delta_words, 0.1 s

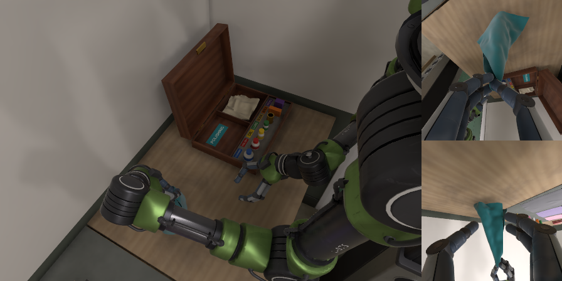R 68 810 438, -72 67 -20, 26 0 -96, 45, tips 0 -32 145, 12 30 146, -12 32 147. L -130 701 371, 40 88 26, -52 -1 86, 0, tips 0 6 147, 12 -6 148, -12 -4 148. Base. Camera 983, -3 79 61, 100 3 0

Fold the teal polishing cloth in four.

R right 0 close 1t500500500i500500500m500500500 L right 7 up 19 away 4 tipnear 1 cw 3 tipleft 2 open 1t500493497i500505498m500507497 B500500500
